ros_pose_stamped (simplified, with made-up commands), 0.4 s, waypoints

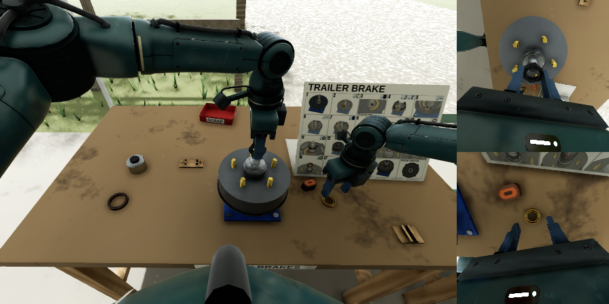R 450 -303 858, 0 0 -100, 26 -97 0, 54. L 465 -69 1010, 0 0 -100, 100 -7 0, 35. Base. Head 0 44. Camera 111 0 1337, 72 0 -70, 0 -100 0
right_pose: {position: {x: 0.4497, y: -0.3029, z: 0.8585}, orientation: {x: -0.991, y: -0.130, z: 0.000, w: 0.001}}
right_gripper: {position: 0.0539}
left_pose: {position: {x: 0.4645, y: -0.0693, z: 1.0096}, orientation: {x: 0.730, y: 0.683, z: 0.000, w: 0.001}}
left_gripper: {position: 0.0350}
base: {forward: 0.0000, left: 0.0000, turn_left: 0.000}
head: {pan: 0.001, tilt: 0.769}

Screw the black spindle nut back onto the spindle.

right_pose: {position: {x: 0.4496, y: -0.3026, z: 0.8588}, orientation: {x: -0.991, y: -0.130, z: 0.000, w: 0.001}}
left_pose: {position: {x: 0.4646, y: -0.0682, z: 0.9978}, orientation: {x: 0.730, y: 0.683, z: 0.000, w: 0.002}}
left_gripper: {position: 0.0241}
base: {forward: 0.0001, left: 0.0001, turn_left: 0.000}
